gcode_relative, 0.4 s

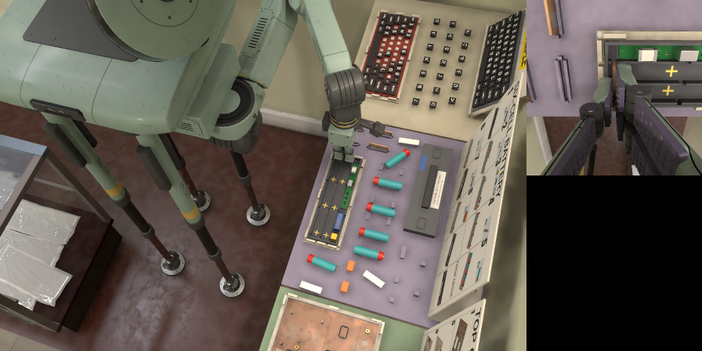R 489 27 861, 1 -1 -100, 0 -100 1, 2. Camera 655 -615 1991, -26 41 -87, 94 32 -12

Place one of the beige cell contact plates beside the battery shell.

G91 G1 X-0.1 Y0.0 Z-2.0 A0.0 B0.0 C0.0 S16.0
